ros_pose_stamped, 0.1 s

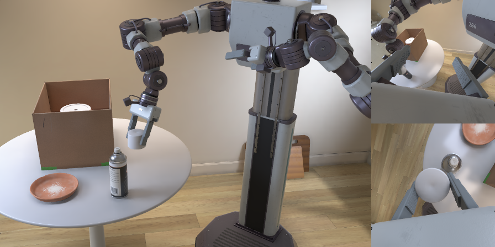R 569 -239 242, 42 -6 -90, -14 -99 0, 63. L 344 41 534, -34 -88 -33, -79 46 -40, 104. Camera 1520 605 905, -75 -50 -42, -56 83 3
right_pose: {position: {x: 0.5686, y: -0.2388, z: 0.2422}, orientation: {x: 0.973, y: -0.069, z: 0.218, w: 0.014}}
right_gripper: {position: 0.0631}
left_pose: {position: {x: 0.3442, y: 0.0409, z: 0.5345}, orientation: {x: 0.301, y: -0.757, z: 0.423, w: 0.396}}
left_gripper: {position: 0.1040}

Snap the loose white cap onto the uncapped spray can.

right_pose: {position: {x: 0.5714, y: -0.2439, z: 0.2417}, orientation: {x: 0.974, y: -0.069, z: 0.218, w: 0.015}}
right_gripper: {position: 0.0504}
left_pose: {position: {x: 0.3444, y: 0.0411, z: 0.5344}, orientation: {x: 0.301, y: -0.757, z: 0.423, w: 0.395}}
